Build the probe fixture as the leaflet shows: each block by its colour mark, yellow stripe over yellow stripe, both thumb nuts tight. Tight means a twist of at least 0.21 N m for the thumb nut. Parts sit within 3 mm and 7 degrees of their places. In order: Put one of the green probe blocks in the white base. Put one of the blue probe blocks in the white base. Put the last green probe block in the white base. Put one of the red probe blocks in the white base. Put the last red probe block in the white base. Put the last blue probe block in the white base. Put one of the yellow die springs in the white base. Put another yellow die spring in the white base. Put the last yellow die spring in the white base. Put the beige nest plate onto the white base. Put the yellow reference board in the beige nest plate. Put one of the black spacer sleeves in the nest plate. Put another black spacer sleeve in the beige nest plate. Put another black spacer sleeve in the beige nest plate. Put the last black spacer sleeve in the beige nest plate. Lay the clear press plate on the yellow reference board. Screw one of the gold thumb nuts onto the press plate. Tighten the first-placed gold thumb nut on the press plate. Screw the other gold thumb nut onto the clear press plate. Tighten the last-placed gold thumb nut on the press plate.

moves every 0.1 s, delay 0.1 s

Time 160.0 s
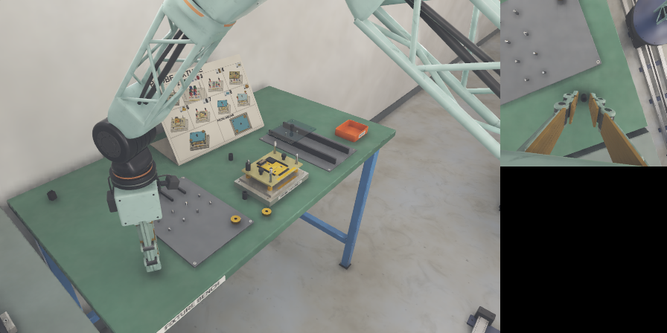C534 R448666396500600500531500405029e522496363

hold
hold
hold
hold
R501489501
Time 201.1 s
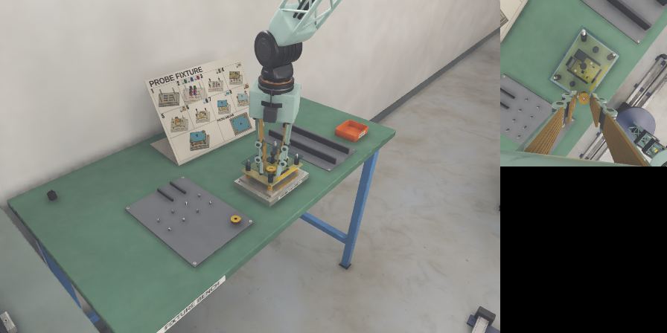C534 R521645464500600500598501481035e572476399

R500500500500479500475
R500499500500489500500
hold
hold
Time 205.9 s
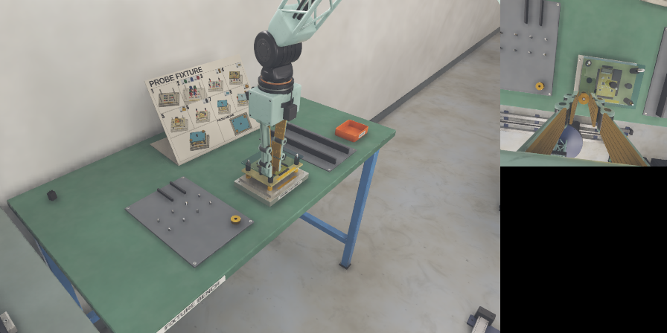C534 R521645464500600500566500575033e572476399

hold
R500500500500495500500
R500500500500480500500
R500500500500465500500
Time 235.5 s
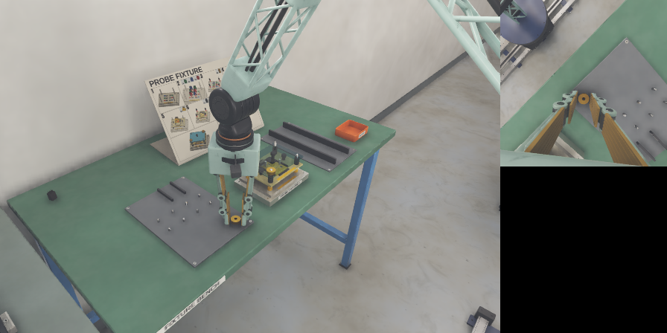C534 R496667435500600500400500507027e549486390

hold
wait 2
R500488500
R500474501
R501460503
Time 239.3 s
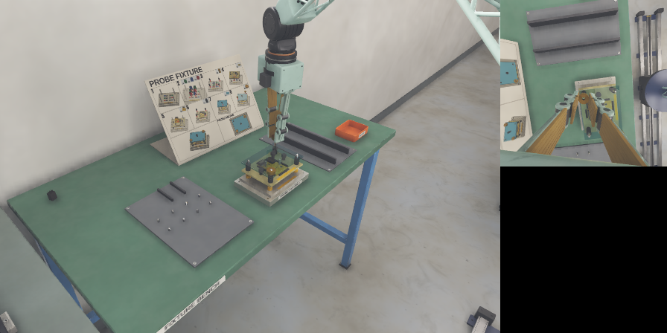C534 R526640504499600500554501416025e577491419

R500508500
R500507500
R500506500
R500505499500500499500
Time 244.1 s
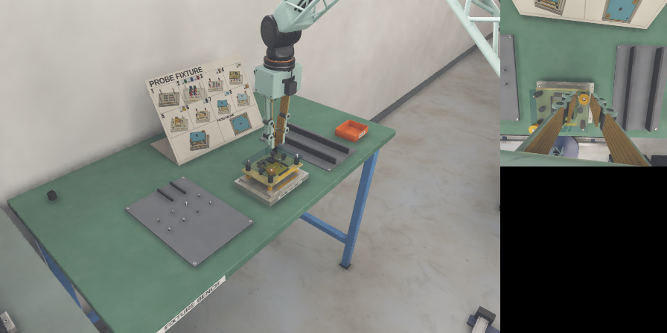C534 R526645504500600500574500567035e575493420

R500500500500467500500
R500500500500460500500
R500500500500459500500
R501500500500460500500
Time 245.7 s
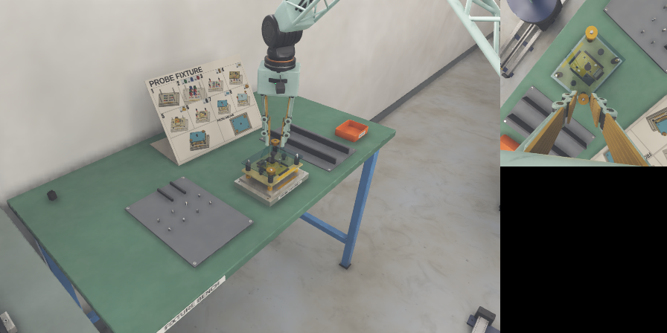C534 R526645504500600500400500507035e576493420

R500500500500460500500
R500500500500460500500
R500500500500460500500
R500500500500460500500
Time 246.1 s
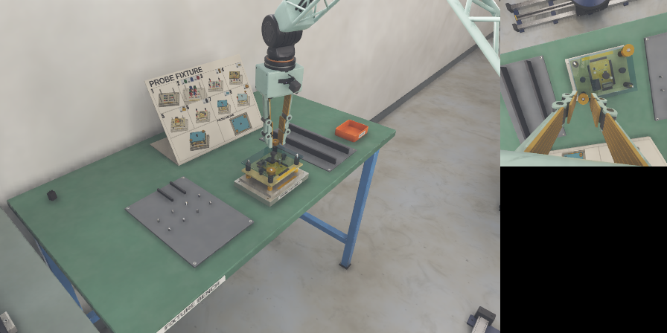C534 R526645504500600500415500448035e576493420

R500500500500460500500
R500500500500460500500
R500500500500460500500
R500500500500460500500
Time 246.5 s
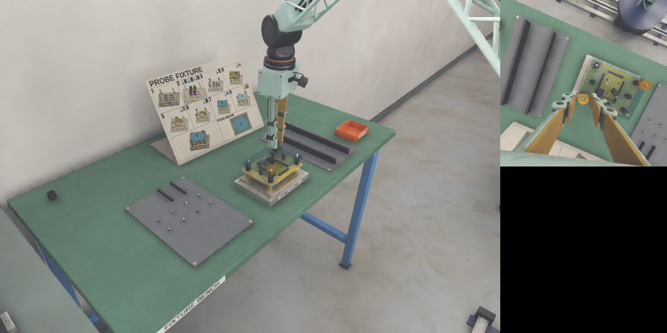C534 R526645504500600500460500408035e576493420

R500500500500460500500
R500500500500460500500
R500500500500460500500
R500500500500460500500
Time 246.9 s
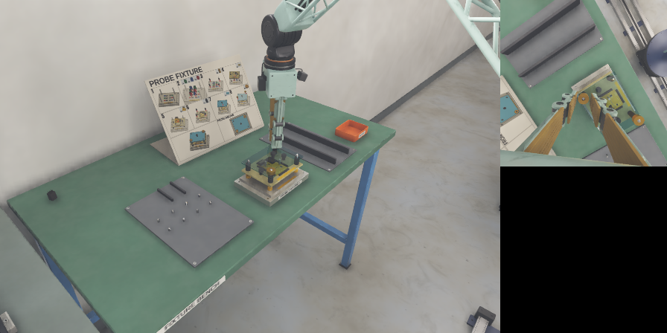C534 R526645504500600500513500401035e576493420

R500500500500460500500
R500500500500461500500
R500500500500460501500
R500500500500460501500
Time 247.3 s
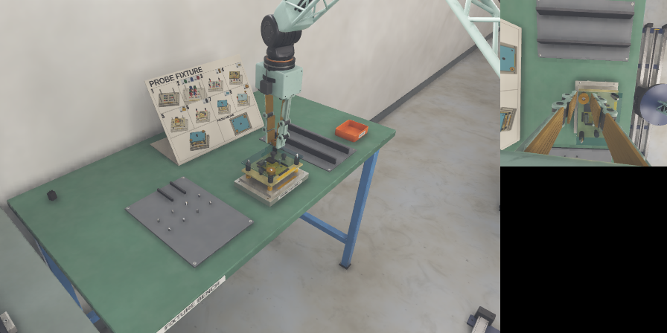C534 R526645504500600500573500432035e576494420

R500500500500460500500
R500500500500463500500
R500500500500471500500
R500500500500481500475
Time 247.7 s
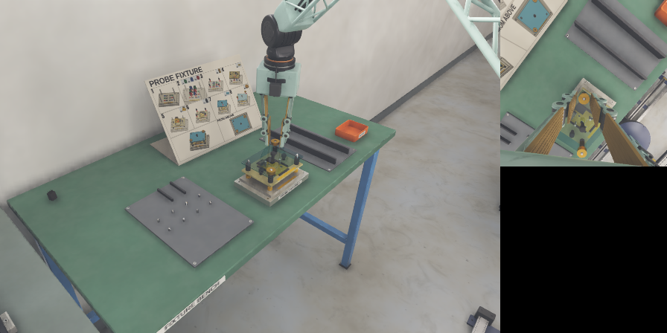C534 R526645504500600500599500483035e576493420

R500500500500491500500
hold
hold
hold
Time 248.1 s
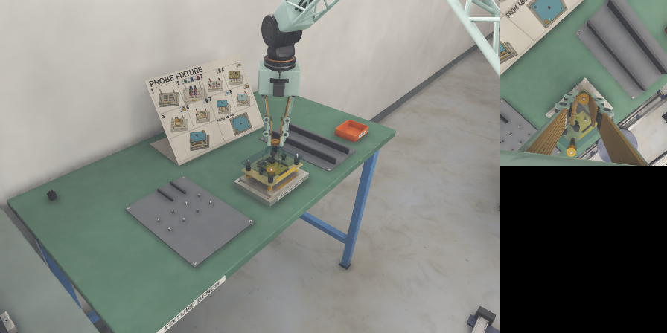C534 R526645504500600500600500495026e576493420

hold
R499500500500505500500
R499500500500521500500
R500500500500534500500
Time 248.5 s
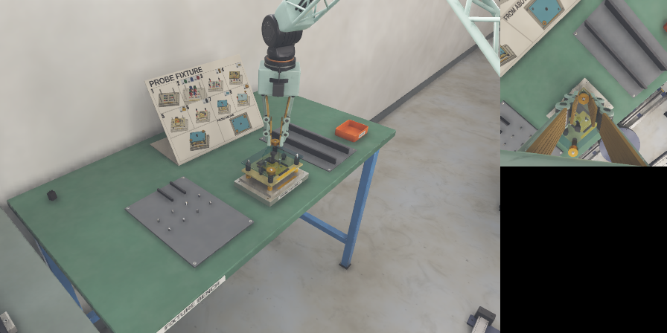C534 R526645504500600500599500488025e576493420

R500500500500540500500
R500500500500540500500
R500500500500540500500
R500500500500540500500
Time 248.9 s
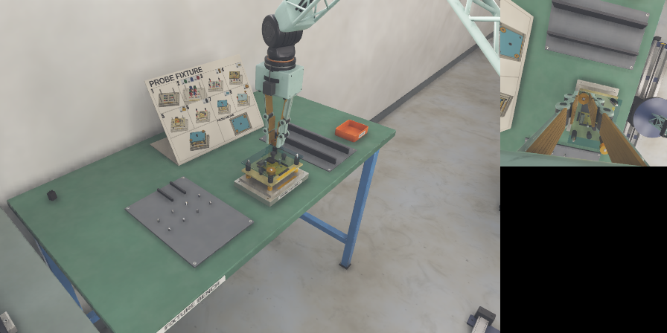C534 R526645504500600500575500434025e576493420

R500500500500540500500
R500500500500540500500
R500500500500540500500
R500500499500540500500
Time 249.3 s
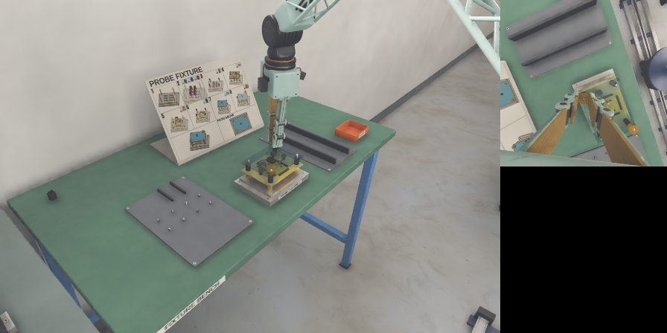C534 R526645504500600500523500403025e576493420

R500500499500540500500
R500500499500540500500
R500500499499540500500
R500500499499540500500
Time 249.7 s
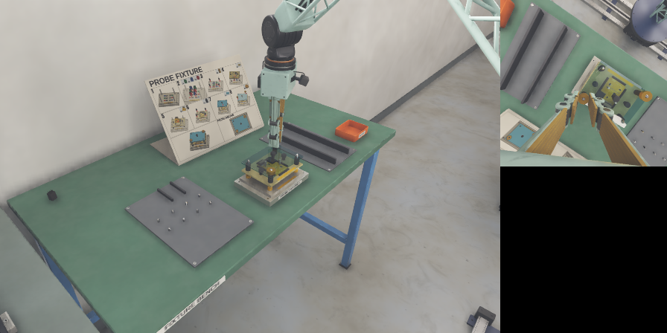C534 R526645504500600500471500404025e576493420

R500500499500540500500
R500500499500540500500
R500500499499540500500
R500500499499540500500
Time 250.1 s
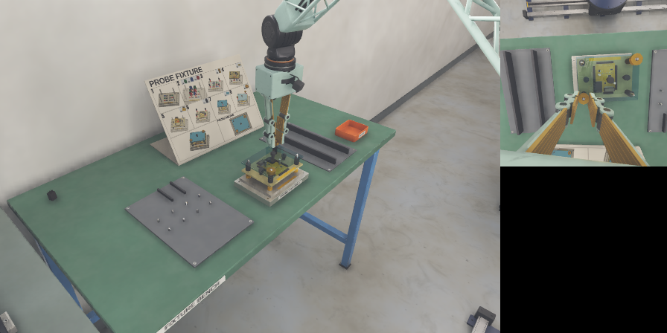C534 R526645504500600500416500445025e576493420

R500500499500541500500
R500500499500540500500
R500500499499540500500
R499500499499540500500
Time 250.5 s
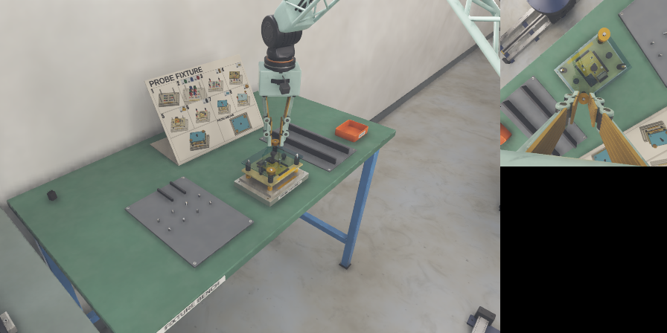C534 R526645504500600500400500504025e576493420

R499500499500540500500
R499500499500540501500
R499500499500540501500
R499500499500540500500
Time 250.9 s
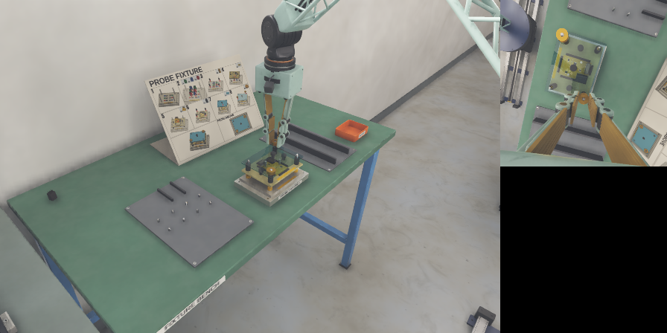C534 R526645504500600500421500561025e576493420

R499500499500540500500
R499500499500540501500
R499500499500540501500
R499500499500540501500
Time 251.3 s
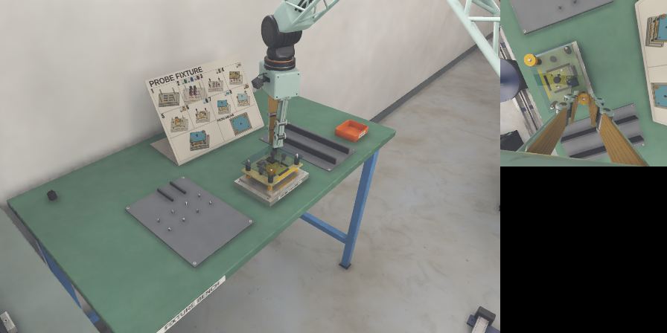C534 R526645504500600500463500593025e576493420

R499500499500540501500
R499500499500540500500
R499500499500540500500
R499500499500540501500
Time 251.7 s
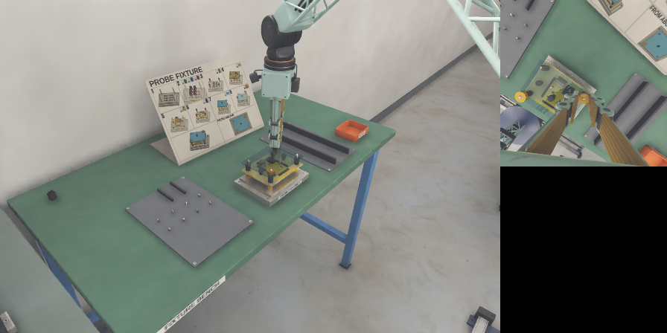C534 R526645504501600500531500595025e575493420

R499500500500536501500
R499500500500527500500
R499500500500517500500
hold
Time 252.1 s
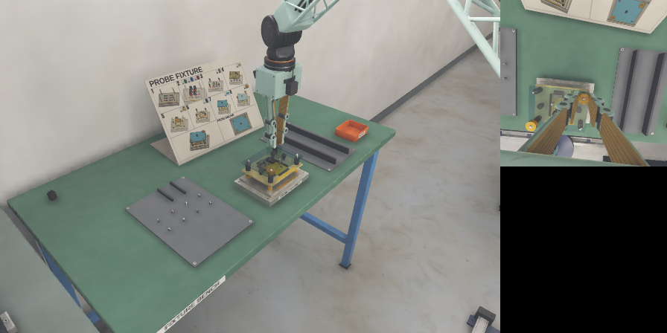C534 R526645504500600500571500570025e576493420

hold
R499500500500500500500
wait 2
R499500500500500501514
R499500500500500501510
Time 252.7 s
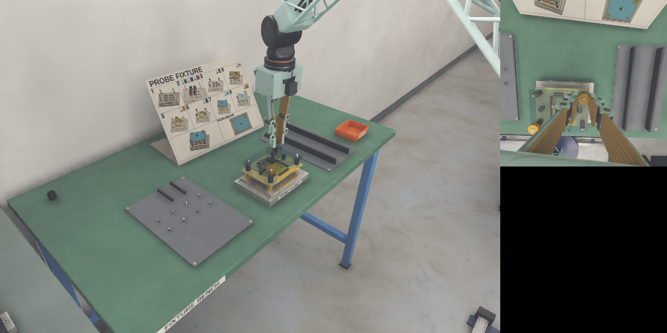C534 R526645504500600500574500567025e576493420

hold
hold
R500500500500492500500
R500500500500476500500
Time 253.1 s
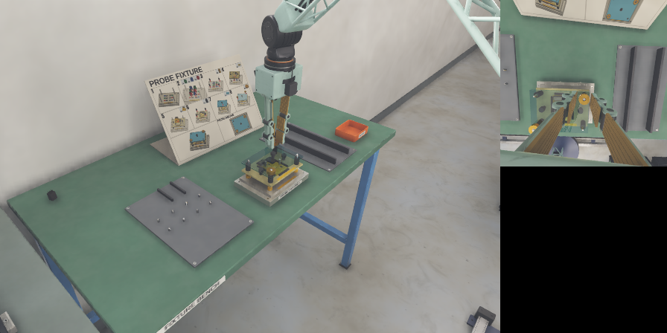C534 R526645503500600500574500567035e576493420

R500500500500464500500
R500500500500460500500
R500500500500460500500
R500500500500460500500
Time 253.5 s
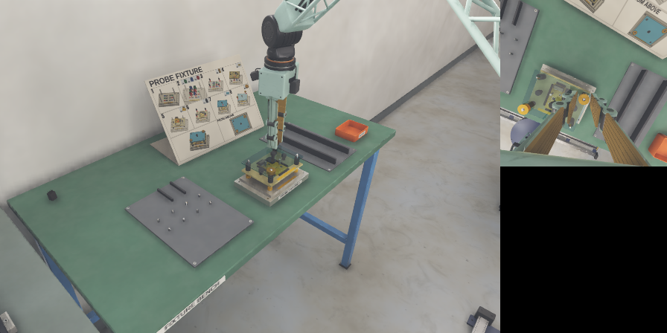C534 R526645504500600500535500593035e576493420

R501500500500460500500
R500500500500459500500
R500500500500460500500
R500500500500460500500
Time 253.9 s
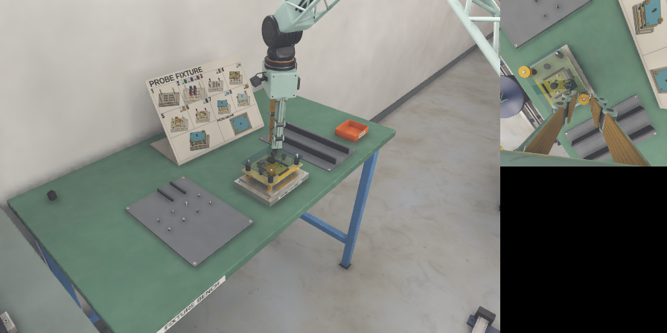C534 R526645504500600500474500597035e576493420

R500500500500460500500
R500500500500460500500
R500500500500460500500
R500500500500460500500
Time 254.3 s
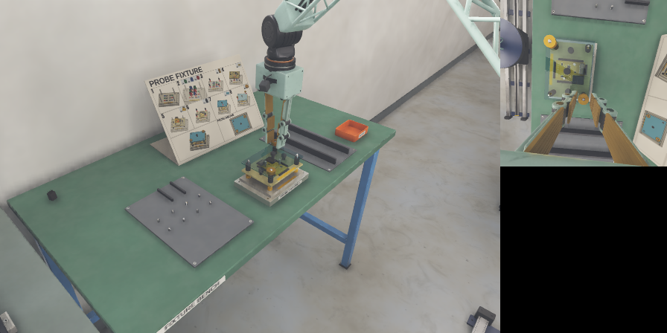C534 R526645504500600500423500564035e576493420

R500500500500460500500
R500500500500460500500
R500500500500460500500
R500500500500460500500
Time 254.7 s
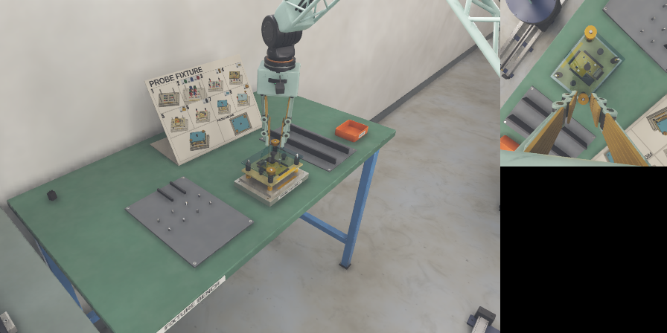C534 R526645504500600500400500508035e576493420

R500500500500460500500
R500500500500460500500
R500500500500460500500
R500500500500460500500
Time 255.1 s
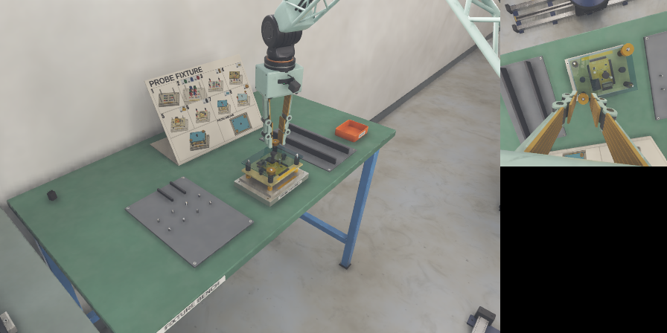C534 R526645504500600500414500449035e576494420

R500500500500460500500
R500499500500460500500
R500500500500460500500
R500500500500460500500
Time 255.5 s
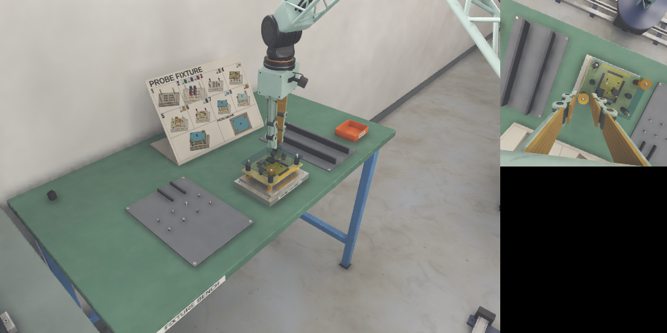C534 R526645504500600500459500409035e576494420

R500500500500460500500
R500500500500460500500
R500500500500461500500
R500500500500461500500
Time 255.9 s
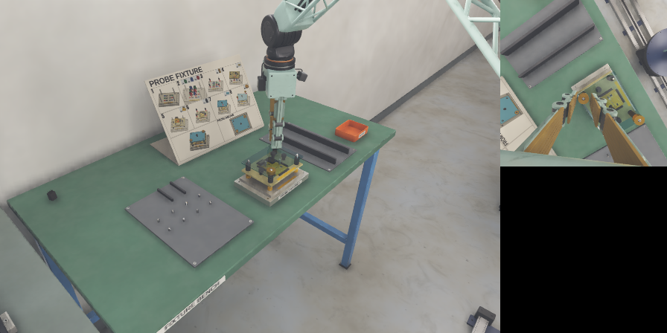C534 R526645504500600500512500401035e575494420

R500499500500460501500
R500500500500460501500
R500500500500460500500
R500500500500460500500
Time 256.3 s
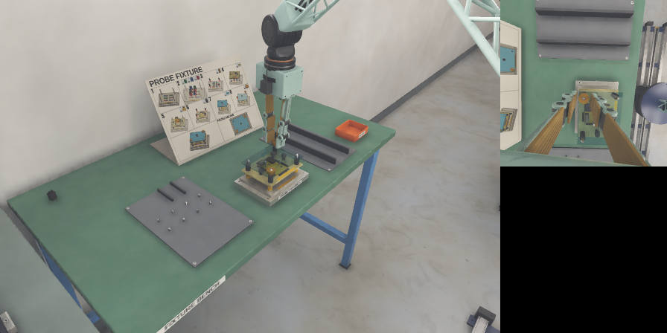C534 R526645504500600500572500431035e576493420

R500500500500460500500
R501500500500466500500
R500500500500475500475
R500500500500485500500
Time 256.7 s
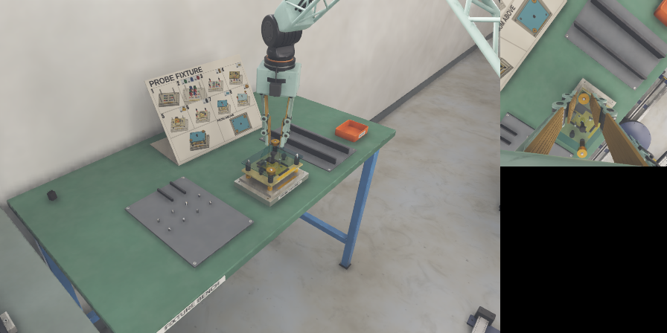C534 R526645504500600500598500482035e576493420

hold
hold
hold
hold
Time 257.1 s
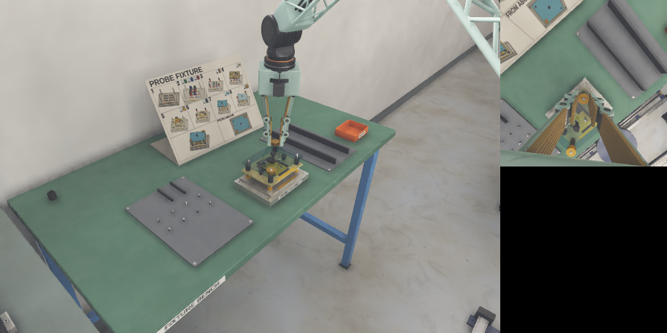C534 R526645504500600500600500496025e576494420

hold
R500500500500511500500
R500500500500527500500
R500500500500537500500
R499500500500540500500
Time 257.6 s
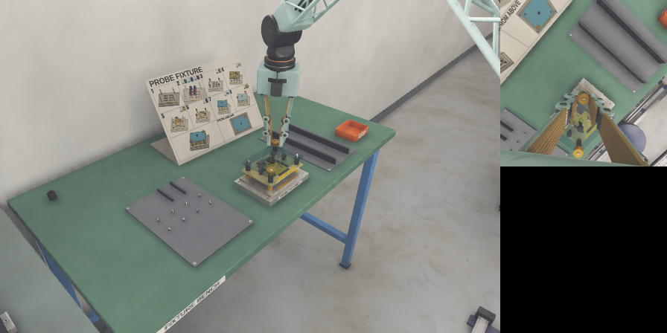C534 R526645504500600500599500483025e576494420

R499500500500541500500
R500500500500540500500
R500500500500540500500
R500500499500540500500
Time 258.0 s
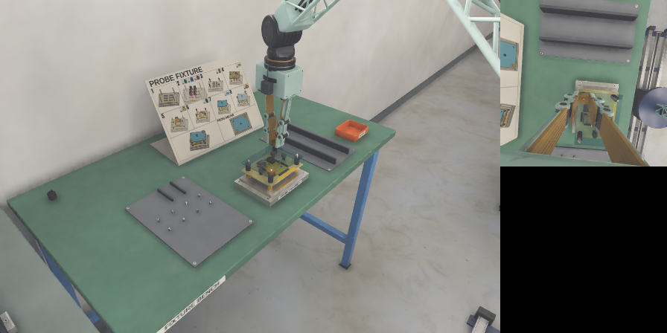C534 R526645504500600500571500430025e576493420

R500500499500540500500
R500500499500540500500
R500500499500540500500
R500500499500540500500
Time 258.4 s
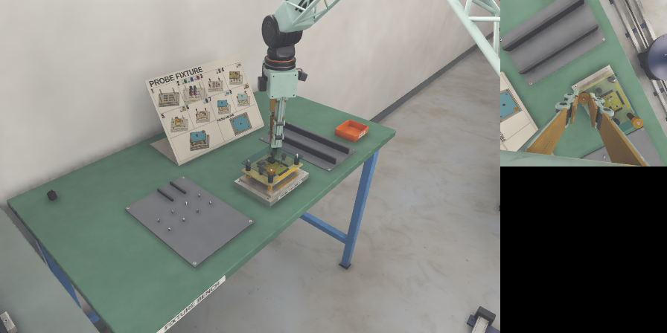C534 R526645504500600500510500401025e576493420

R500500499500540500500
R500500499500541500500
R500500499500540500500
R500500499500540500500
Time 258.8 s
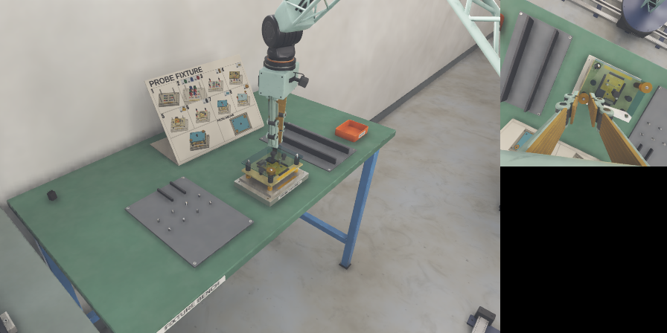C534 R526645504500600500457500410025e576493420

R500500499500540500500
R500500499500540500500
R500500499500540500500
R500500499499540500500
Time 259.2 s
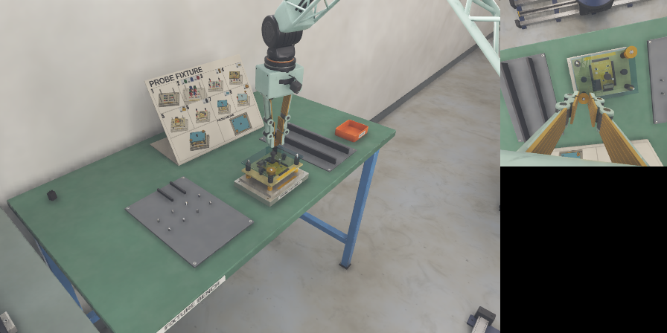C534 R526645504500600500409500457025e576493420

R499500499499541500500
R499500499500540500500
R499500499500540500500
R500500499500540500500
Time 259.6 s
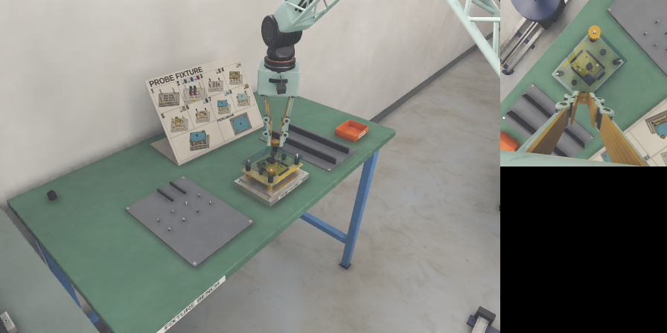C534 R526645504500600500402500518025e576493420

R500500499500540500500
R499500499500540500500
R499500499500540501500
R499500499500540501500
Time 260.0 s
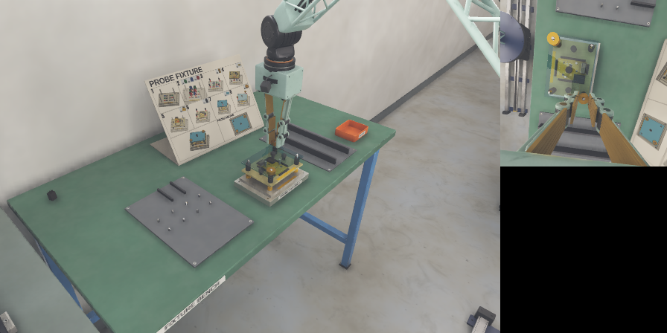C534 R526645504501600500425500566025e575493420

R499500499500540501500
R499500499500540500500
R499500499500540501500
R499500499500540501500
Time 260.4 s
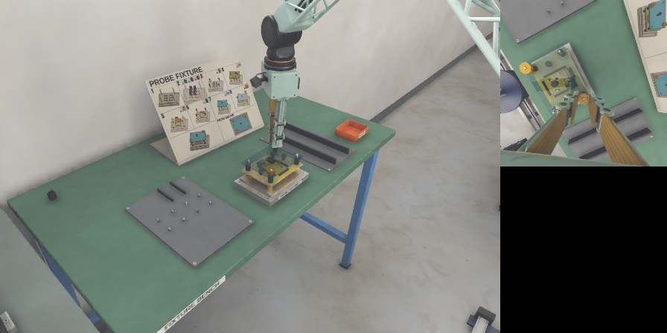C534 R526645504501600500484500599025e575493420

R499500499500540501500
R499500500500540500500
R499500500500540500500
R499500500500533500500
